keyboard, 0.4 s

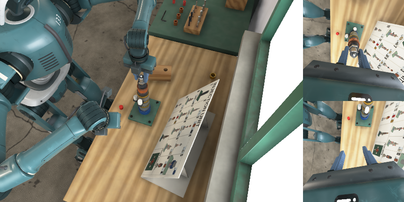R -166 743 356, 1 94 34, 100 0 -2, 54. L -57 761 561, 0 100 0, 93 0 -36, 29. Base. Camera 1032, -2 86 51, 100 2 0

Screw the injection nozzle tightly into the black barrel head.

L> x29
